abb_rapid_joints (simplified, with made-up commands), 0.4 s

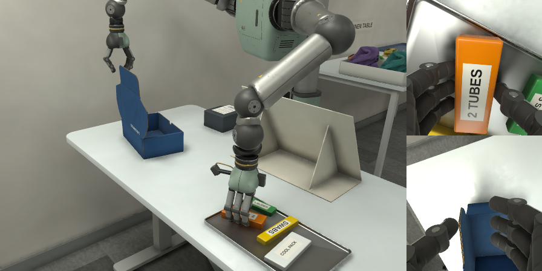R joints 115 24 -124 79 -71 27 -45, 623 -200 1016, 0 0 -100, -99 -13 0, 34, tips 0 -27 145, 23 25 146, 0 25 147, -23 25 147. L joints 87 76 -121 80 -57 5 138, 420 596 775, 0 0 -100, -74 -68 0, 38, tips 0 29 145, 23 -27 147, 0 -27 147, -23 -27 147. Torso joints 747. Base. Camera 822 1363 1361, -32 -87 -38, -94 34 2
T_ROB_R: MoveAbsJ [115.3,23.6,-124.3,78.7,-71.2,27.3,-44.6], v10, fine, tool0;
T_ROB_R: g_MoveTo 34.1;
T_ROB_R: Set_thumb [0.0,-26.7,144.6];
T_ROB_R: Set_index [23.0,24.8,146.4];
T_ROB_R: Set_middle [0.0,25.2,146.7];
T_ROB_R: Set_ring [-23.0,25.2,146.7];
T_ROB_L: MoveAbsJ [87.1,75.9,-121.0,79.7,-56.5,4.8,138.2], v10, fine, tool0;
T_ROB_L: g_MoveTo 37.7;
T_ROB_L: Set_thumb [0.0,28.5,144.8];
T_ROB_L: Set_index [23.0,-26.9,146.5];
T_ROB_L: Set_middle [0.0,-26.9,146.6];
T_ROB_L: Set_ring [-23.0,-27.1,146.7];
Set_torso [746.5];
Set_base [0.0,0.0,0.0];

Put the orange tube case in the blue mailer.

T_ROB_R: MoveAbsJ [115.3,23.6,-124.3,78.8,-71.2,27.3,-44.6], v10, fine, tool0;
T_ROB_R: g_MoveTo 33.6;
T_ROB_R: Set_thumb [0.0,-26.9,144.4];
T_ROB_R: Set_index [23.0,24.4,145.8];
T_ROB_R: Set_middle [0.0,25.0,145.9];
T_ROB_R: Set_ring [-23.0,25.1,146.8];
T_ROB_L: MoveAbsJ [88.5,76.8,-120.3,80.7,-58.5,4.3,137.9], v20, fine, tool0;
T_ROB_L: g_MoveTo 22.0;
T_ROB_L: Set_thumb [0.0,12.7,140.2];
T_ROB_L: Set_index [23.0,-18.9,144.5];
T_ROB_L: Set_middle [0.0,-18.9,144.6];
T_ROB_L: Set_ring [-23.0,-19.1,144.7];
Set_base [0.0,-0.1,0.0];
